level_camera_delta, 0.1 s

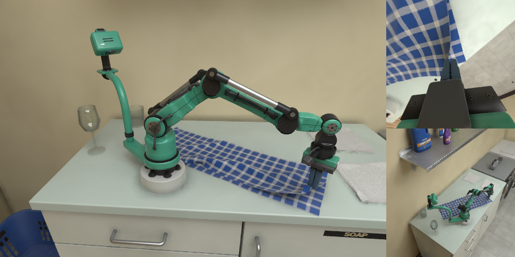R 322 419 502, 0 100 0, 73 0 -69, 1. Camera 484, -1 44 90, 100 2 0

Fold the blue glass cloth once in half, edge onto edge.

R509493494500490500499
